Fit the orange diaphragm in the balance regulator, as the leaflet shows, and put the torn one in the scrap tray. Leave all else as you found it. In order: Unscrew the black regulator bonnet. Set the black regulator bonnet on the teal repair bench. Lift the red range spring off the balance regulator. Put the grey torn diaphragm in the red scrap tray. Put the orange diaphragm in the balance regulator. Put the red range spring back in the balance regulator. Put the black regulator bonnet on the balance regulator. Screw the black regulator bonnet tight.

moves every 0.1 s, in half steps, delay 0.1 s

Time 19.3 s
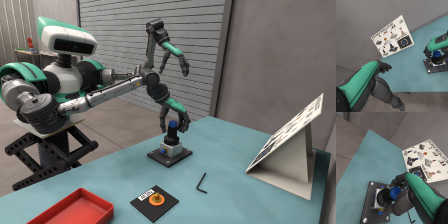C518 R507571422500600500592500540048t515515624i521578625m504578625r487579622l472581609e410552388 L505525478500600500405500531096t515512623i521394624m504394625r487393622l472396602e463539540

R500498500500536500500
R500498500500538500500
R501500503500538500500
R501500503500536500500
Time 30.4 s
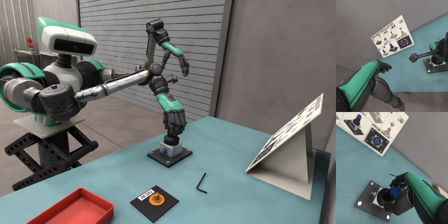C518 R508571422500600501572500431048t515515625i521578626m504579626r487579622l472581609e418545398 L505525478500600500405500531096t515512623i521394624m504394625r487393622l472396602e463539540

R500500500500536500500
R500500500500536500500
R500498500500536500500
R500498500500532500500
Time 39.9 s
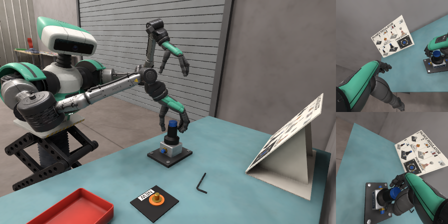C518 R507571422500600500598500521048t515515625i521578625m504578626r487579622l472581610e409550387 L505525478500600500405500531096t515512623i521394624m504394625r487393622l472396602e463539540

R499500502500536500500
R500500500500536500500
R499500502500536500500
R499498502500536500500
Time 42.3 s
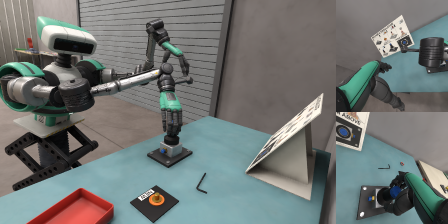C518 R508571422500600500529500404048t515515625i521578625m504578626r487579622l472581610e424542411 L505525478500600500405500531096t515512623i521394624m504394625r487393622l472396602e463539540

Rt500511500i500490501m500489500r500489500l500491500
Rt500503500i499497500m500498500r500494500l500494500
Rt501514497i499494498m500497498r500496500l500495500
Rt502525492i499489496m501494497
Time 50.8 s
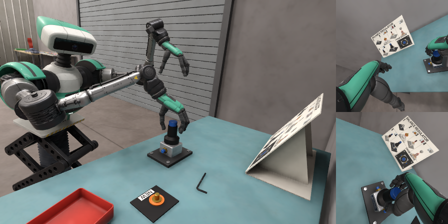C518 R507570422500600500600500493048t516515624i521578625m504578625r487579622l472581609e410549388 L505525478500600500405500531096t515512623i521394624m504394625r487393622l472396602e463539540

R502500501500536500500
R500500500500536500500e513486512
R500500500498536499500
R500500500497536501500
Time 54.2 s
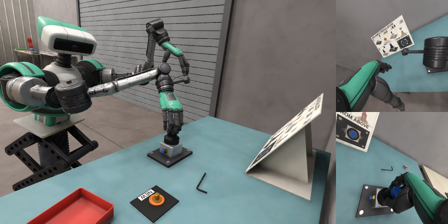C518 R508571422500600500543500410028t516529623i521571625m503572625r487565622l472568609e423543407 L505525478500600500405500531096t515512623i521394624m504394625r487393622l472396602e463539540

R498500499502464501500t501530488i500480494
R500500500502462501500t501529489i499481495m501488496
R500500500500462500500t501528489i499483495e481502468
R498500499501464498500t501527490
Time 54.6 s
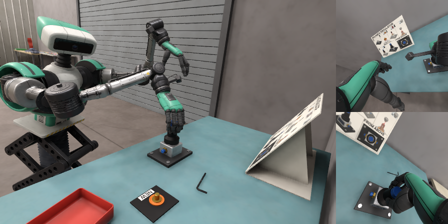C518 R508571422500600500566500425028t516528623i522570625m504572625r487565622l472568609e419544400 L505525478500600500405500531096t515512623i521394624m504394625r487393622l472396602e463539540

R498500499501464498500t501526491i499484496m501489497
R500500500500464500500t501525491
R500500500500464500500t501524492i499485496
R500500500500464500500i499486496m501490497
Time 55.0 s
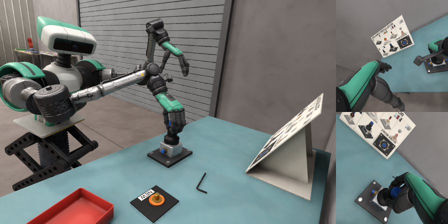C518 R507571422500600500584500446028t515528623i521570625m504572626r487565622l472567609e415545394 L505525478500600500405500531096t515512623i521394624m504394625r487393622l472396602e463539540

R501500498500462500500t501523492
R500500500502462501500i499487496
R500500500502464501500t502524492
R501500498500464500500t502527491i499485496
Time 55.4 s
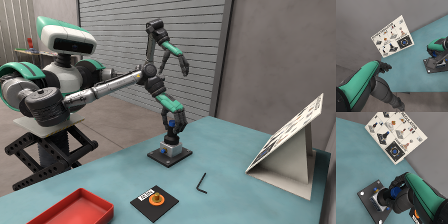C518 R507571422500600500596500471028t515527624i521569625m504572626r487565622l472567609e412547390 L505525478500600500405500531096t515512623i521394624m504394625r487393622l472396602e463539540

R502500501501464498500t503528490m500489497e488500487
R502500501501464498500t502529489
R503500499500464500500
R503500499500462500500t502528490m501490497
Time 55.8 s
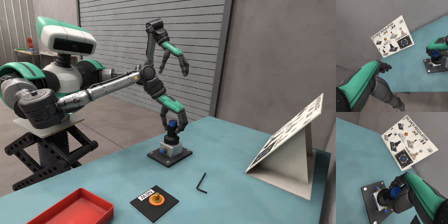C518 R507571422500600500600500495028t515527624i521569625m503571626r487565622l472567609e409548387 L505525478500600500405500531096t515512623i521394624m504394625r487393622l472396602e463539540

R502500501500462500500
R502500501502464501500t502526491i499487496m501491497
R502500501502464501500
R502500501501462498500t501524492i499488497m501492497
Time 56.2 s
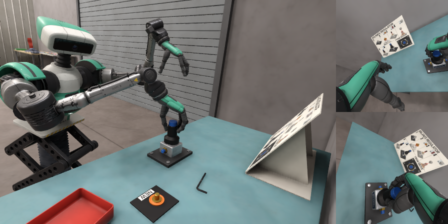C518 R507571422500600500597501526028t515527624i521569625m503571626r487565622l472567609e409549387 L505525478500600500405500531096t515512623i521394624m504394625r487393622l472396602e463539540

R502500501501462498500
R504500502500464500500t500525492
R504500502500464500500
R503498503500462500500
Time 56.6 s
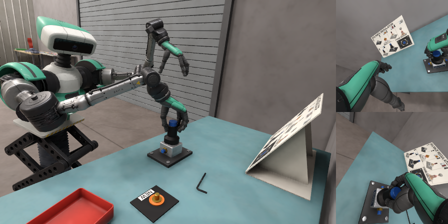C518 R506570422500600500586500551029t516526624i521569625m504571625r487565622l472567609e411550389 L505525478500600500405500531096t515512623i521394624m504394625r487393622l472396602e463539540

R503498503502462501500
R503498503502464501500
R503496503500464500500
R503496503500462500500
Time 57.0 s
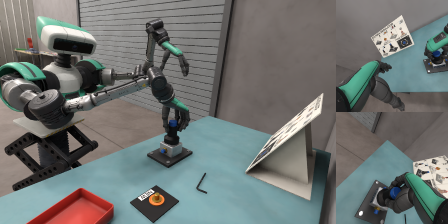C518 R506570421500600500569500573029t516526624i521569625m504570625r487565622l472567609e414549393 L505525478500600500405500531096t515512623i521394624m504394625r487393622l472396602e463539540

R503496503500466500500
R503496503500474500500
R503494503501484498500
Rt498526491
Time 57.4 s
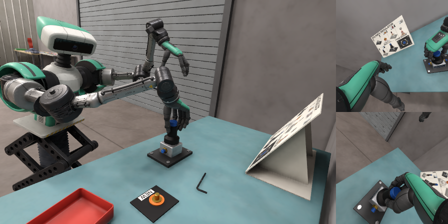C518 R506570421500600500550501587029t517526624i521569625m504570625r487565622l472567609e419546399 L505525478500600500405500531096t515512623i521394624m504394625r487393622l472396602e463539540

R502496505500498500500
hold
hold
R500500500
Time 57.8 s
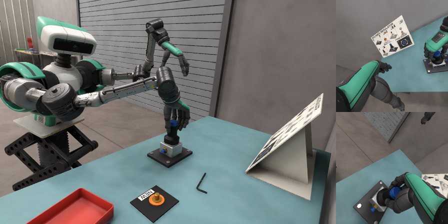C518 R506570421500600500547500588029t516526624i521569625m504570625r487565622l472567609e419546400 L505525478500600500405500531096t515512623i521394624m504394625r487393622l472396602e463539540

hold
R501498503
Rt498525491i500486496
R500500500
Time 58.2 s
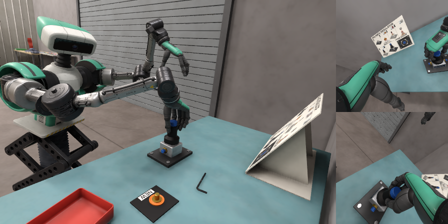C518 R506570421500600500547500588029t516527624i521570625m504571625r487565622l472567609e419546400 L505525478500600500405500531096t515512623i521394624m504394625r487393622l472396602e463539540

hold
hold
hold
Rt499518495i499490498m501493498
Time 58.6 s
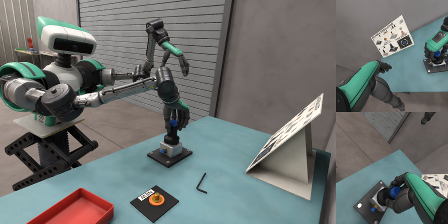C518 R506570421500600500547500588029t515527624i522570625m504571625r487565622l472567609e419546399 L505525478500600500405500531096t515512623i521394624m504394625r487393622l472396602e463539540

Rt500505499i500497500m500498500
Rt500499500i500501500m500501500r500501500l500501500
Rt500499500i500501500m500501500r500502500l500502500
Rt500499500i500502500m500502500r500503500l500503500
Rt500498500i500502500m500502500r500503500l500503500
Rt499492500i500506500m500506500r500508500l500508500
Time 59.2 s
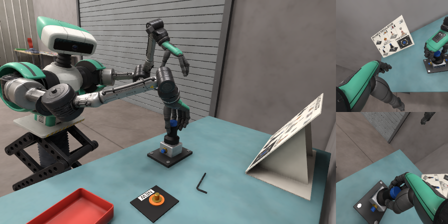C518 R506570421500600500547500588034t516524624i522572626m504574626r487568622l472570609e419546400 L505525478500600500405500531096t515512623i521394624m504394625r487393622l472396602e463539540

Rt499490500i499507500r500511500l500509500
Rt500493500i499505499m500503499l500508500
Rl500505500
R499498502500502500500i499500500
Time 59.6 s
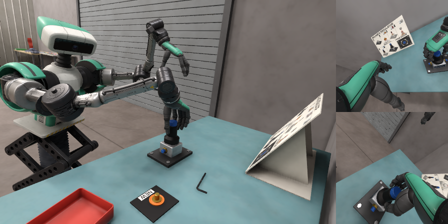C518 R506571421500600500547500588048t515516624i522579625m504579625r487578622l472579609e419546400 L505525478500600500405500531096t515512623i521394624m504394625r487393622l472396602e463539540

R500496504500508500500
R502496505500516500500
R502496505500526500500
R499498502500534500500
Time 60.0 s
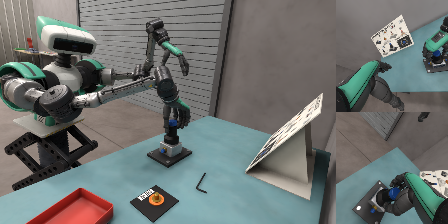C518 R507570422500600500554500584048t515515624i521579626m504578625r487579622l472581609e418547398 L505525478500600500405500531096t515512623i521394624m504394625r487393622l472396602e463539540

R499500502500536500500
R500500500501536498500
R500498500501536498500
R499500502500536500500
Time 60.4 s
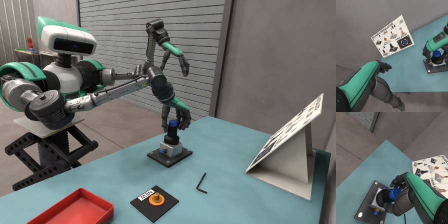C518 R507570422500600500575500566048t515515624i521579626m504578625r487579622l472581609e414550393 L505525478500600500405500531096t515512623i521394624m504394625r487393622l472396602e463539540

R499500502500536500500
R500498500500538500500e487496484
R500498500500538500500
R499500502500536500500
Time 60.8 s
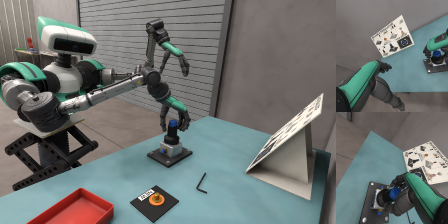C518 R507570422500600500589500546048t515515624i521579626m504578625r487579622l472581609e411551389 L505525478500600500405500531096t515512623i521394624m504394625r487393622l472396602e463539540

R499500502500536500500
R500500500500536500500
R502498501500536500500
R501500503500536500500
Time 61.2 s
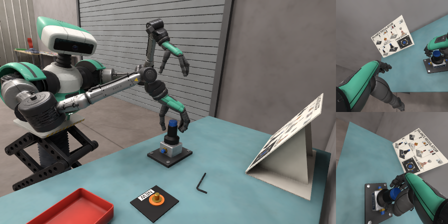C518 R507570422500600500599500516048t515515624i521579626m504578625r487579622l472581609e409550387 L505525478500600500405500531096t515512623i521394624m504394625r487393622l472396602e463539540

R501500503500536500500
R500500500500536500500
R500498500500536500500e506486507
R499500502500536500500
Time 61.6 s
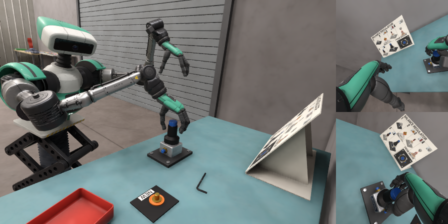C518 R507570422500600501599500489048t515515624i521579626m504578625r487579622l472581609e410550388 L505525478500600500405500531096t515512623i521394624m504394625r487393622l472396602e463539540

R499498502498536499500
R502500501497536501500
R502498501499536502500
R500500500500536500500
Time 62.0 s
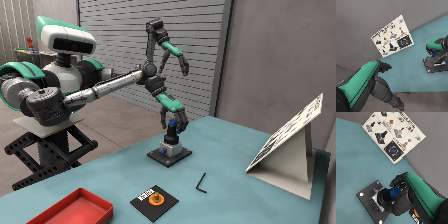C518 R508570422500600500593500462048t515515624i521579626m504578625r487579622l472581609e413547391 L505525478500600500405500531096t515512623i521394624m504394625r487393622l472396602e463539540

R500500500500536500500
R499500502500536500500
R499500502500536500500
R502500501500536500500
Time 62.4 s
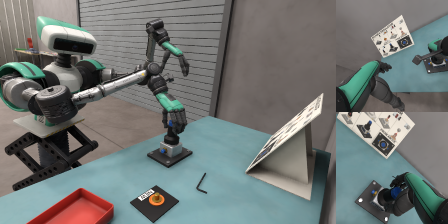C518 R508570423500600500579500438048t515515624i521579626m504578625r487579622l472581609e416546395 L505525478500600500405500531096t515512623i521394624m504394625r487393622l472396602e463539540

R502500501499536502500
R500500500497536501500e518486531
R500500500498536499500
R501498498500538500500
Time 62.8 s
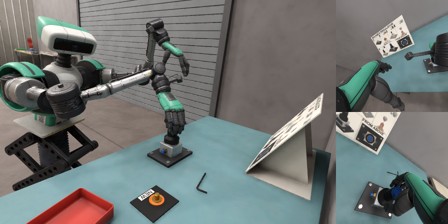C518 R508571423500600500559500419048t515515624i521579626m504578625r487579622l472581609e420544402 L505525478500600500405500531096t515512623i521394624m504394625r487393622l472396602e463539540

R500500500500538500500
R500500500500534500500
R500500500500526500500
R500498500500518500500
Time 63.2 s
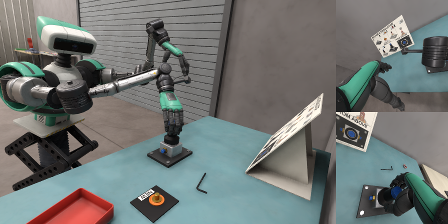C518 R508571422500600500536500407048t515515624i521579626m504578625r487579622l472581609e423543409 L505525478500600500405500531096t515512623i521394624m504394625r487393622l472396602e463539540

R499498502498510499500
hold
hold
Rt500503501i500496500m500497501r500496500l500496500
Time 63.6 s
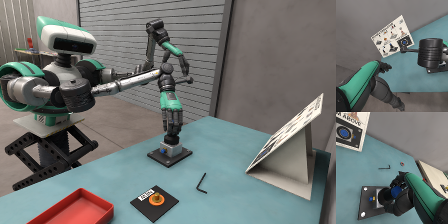C518 R508571423500600500529500404048t515515624i521579626m504578625r487579622l472581609e425542412 L505525478500600500405500531096t515512623i521394624m504394625r487393622l472396602e463539540

Rt500509501i500491500m500492501r500491500l500490500
Rt500512500i500489500m500488500r500489500l500489500
Rt500506499i500497499m500499499r500495500l500495500
Rt501514496i500493498m500497498
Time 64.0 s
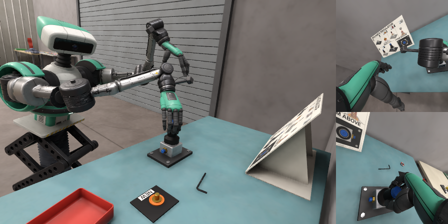C518 R508571422500600500529499404033t515524625i521571626m504573626r487570622l472571609e425542412 L505525478500600500405500531096t515512623i521394624m504394625r487393622l472396602e463539540

Rt502525491i500487496m500494497
Rt503531487i500482495m500491497
R497498501502492501500t503528489
R498498499502482501500t503530487i499478493m501486496r500496500l500496500
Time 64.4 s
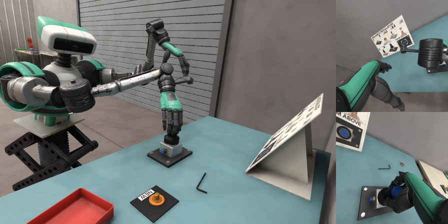C518 R508571423500600500530500405028t516530623i522571625m503574625r487570622l472571609e425543412 L505525478500600500405500531096t515512623i521394624m504394625r487393622l472396602e463539540

R498498499500474500500t503530487i499477493m501485496r500495500
R498498499500466500500t503531487l500496500
R499498502500464500500e483502463
R499498502500464500500
